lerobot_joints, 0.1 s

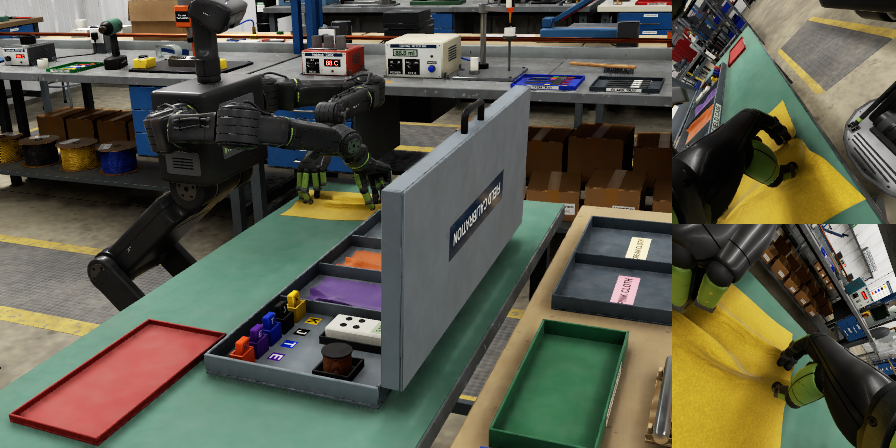R joints 102 26 -112 99 -70 32 149, 469 28 16, 18 6 -98, 0 100 6, 25, tips 15 29 124, 23 68 125, 6 69 125, -10 41 61, -22 40 56. L joints 86 44 -91 135 83 -52 1, 291 26 16, 4 -1 -100, 0 100 -1, 34, tips 15 -22 124, 24 -71 126, 6 -72 125, -10 -40 66, -21 -39 58. Torso joints 295. Base. Camera 1285 -1774 679, -43 84 -34, 90 44 -5
{"right_j1.pos": 102.4, "right_j2.pos": 26.3, "right_j3.pos": -111.5, "right_j4.pos": 98.6, "right_j5.pos": -70.2, "right_j6.pos": 31.9, "right_j7.pos": 148.8, "right_grip.pos": 26, "right_thumb_x.pos": 14.9, "right_thumb_y.pos": 28.6, "right_thumb_z.pos": 123.5, "right_index_x.pos": 23.3, "right_index_y.pos": 67.8, "right_index_z.pos": 124.6, "right_middle_x.pos": 6.3, "right_middle_y.pos": 69.4, "right_middle_z.pos": 124.8, "right_ring_x.pos": -9.7, "right_ring_y.pos": 41.0, "right_ring_z.pos": 61.3, "right_little_x.pos": -21.6, "right_little_y.pos": 39.7, "right_little_z.pos": 55.5, "left_j1.pos": 85.9, "left_j2.pos": 44.1, "left_j3.pos": -90.9, "left_j4.pos": 134.7, "left_j5.pos": 82.7, "left_j6.pos": -51.7, "left_j7.pos": 0.6, "left_grip.pos": 36, "left_thumb_x.pos": 14.6, "left_thumb_y.pos": -22.2, "left_thumb_z.pos": 124.0, "left_index_x.pos": 23.5, "left_index_y.pos": -70.6, "left_index_z.pos": 125.6, "left_middle_x.pos": 6.0, "left_middle_y.pos": -72.1, "left_middle_z.pos": 125.1, "left_ring_x.pos": -9.9, "left_ring_y.pos": -40.2, "left_ring_z.pos": 65.8, "left_little_x.pos": -21.3, "left_little_y.pos": -39.5, "left_little_z.pos": 58.2, "t1.pos": 294.7, "forward.pos": 0.0, "left.pos": 0.0, "turn_left.pos": 0.0}

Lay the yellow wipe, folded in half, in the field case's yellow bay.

{"right_j1.pos": 101.7, "right_j2.pos": 25.6, "right_j3.pos": -110.5, "right_j4.pos": 97.3, "right_j5.pos": -68.8, "right_j6.pos": 33.8, "right_j7.pos": 146.3, "right_grip.pos": 22, "right_thumb_x.pos": 15.4, "right_thumb_y.pos": 31.2, "right_thumb_z.pos": 123.1, "right_index_x.pos": 23.2, "right_index_y.pos": 67.3, "right_index_z.pos": 125.2, "right_middle_x.pos": 6.3, "right_middle_y.pos": 68.9, "right_middle_z.pos": 124.3, "right_ring_x.pos": -9.7, "right_ring_y.pos": 41.2, "right_ring_z.pos": 61.4, "right_little_x.pos": -21.3, "right_little_y.pos": 39.3, "right_little_z.pos": 55.5, "left_j1.pos": 86.0, "left_j2.pos": 43.9, "left_j3.pos": -90.8, "left_j4.pos": 134.7, "left_j5.pos": 82.8, "left_j6.pos": -51.9, "left_j7.pos": 0.7, "left_grip.pos": 39, "left_thumb_x.pos": 14.7, "left_thumb_y.pos": -21.7, "left_thumb_z.pos": 124.1, "left_index_x.pos": 24.4, "left_index_y.pos": -75.5, "left_index_z.pos": 126.4, "left_middle_x.pos": 6.0, "left_middle_y.pos": -72.5, "left_middle_z.pos": 124.9, "left_ring_x.pos": -10.4, "left_ring_y.pos": -39.9, "left_ring_z.pos": 65.9, "left_little_x.pos": -21.2, "left_little_y.pos": -39.5, "left_little_z.pos": 59.1, "t1.pos": 294.6, "forward.pos": 0.0, "left.pos": -0.1, "turn_left.pos": 0.0}
